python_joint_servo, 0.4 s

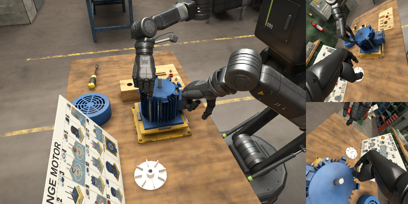R joints 89 -9 -88 26 115 -63 -53, 606 109 201, 0 0 -100, 18 98 0, 3, tips 15 34 124, 16 59 126, 7 44 66, -10 41 59, -22 40 54. L joints 50 50 -25 96 82 -87 -27, 495 283 243, 0 0 -100, -57 82 0, 22, tips 15 -21 124, 15 -72 125, 6 -44 74, -10 -40 66, -21 -39 59. Torso joints 306. Base. Camera 720 756 702, -15 -76 -64, -98 20 -1
right.servo_j([1.545, -0.153, -1.541, 0.450, 2.011, -1.102, -0.919])
right.gripper.move(0.003)
right.move_thumb(0.015, 0.034, 0.124)
right.move_index(0.016, 0.059, 0.126)
right.move_middle(0.007, 0.044, 0.066)
right.move_ring(-0.010, 0.041, 0.059)
right.move_little(-0.022, 0.040, 0.054)
left.servo_j([0.877, 0.867, -0.440, 1.674, 1.431, -1.524, -0.467])
left.gripper.move(0.022)
left.move_thumb(0.015, -0.021, 0.124)
left.move_index(0.015, -0.072, 0.125)
left.move_middle(0.006, -0.044, 0.074)
left.move_ring(-0.010, -0.040, 0.066)
left.move_little(-0.021, -0.039, 0.059)
torso.move(0.306)
base.move(0.000, 0.000, 0.000)

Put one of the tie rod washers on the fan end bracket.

right.gripper.move(0.004)
right.move_thumb(0.015, 0.033, 0.124)
right.move_index(0.016, 0.060, 0.126)
right.move_middle(0.007, 0.044, 0.067)
right.move_ring(-0.010, 0.042, 0.059)
right.move_little(-0.021, 0.040, 0.054)
left.move_index(0.015, -0.073, 0.125)
left.move_middle(0.006, -0.044, 0.075)
